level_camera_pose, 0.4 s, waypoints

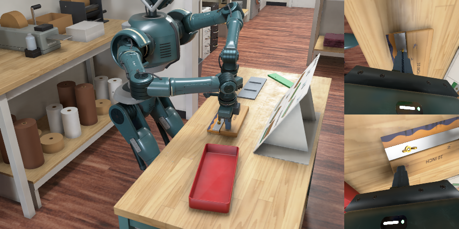R 200 722 1285, 9 97 24, 35 -26 90, 0. L 222 708 1469, 0 100 -1, 75 -1 -66, 2. Base. Camera 760, -1 46 89, 100 3 0
R550681571509597524535474590000 L556677617500600499575499434002 B500500500

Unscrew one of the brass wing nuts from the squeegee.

L556677617500600500581500441000
